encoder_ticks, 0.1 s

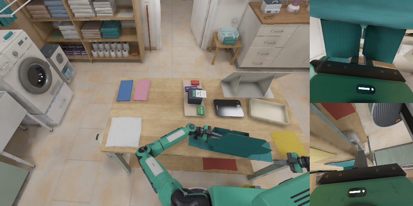R joints -7 93 -34 111 134 -40 83, 377 -409 879, 11 66 -75, -99 17 0, 0. L joints 47 33 -73 92 140 -45 85, 509 -44 953, -20 -97 -14, 98 -21 7, 14. Torso joints 704. Base. Camera 53 326 1988, 58 8 -81, 7 -100 -5
1970,3106,1661,3315,3570,1595,2990,0,2588,2425,1221,3098,3642,1532,3014,14,704,0,0,2048

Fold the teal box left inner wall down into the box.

1971,3089,1670,3322,3533,1595,3026,0,2580,2421,1223,3088,3647,1526,3006,17,704,0,0,2048
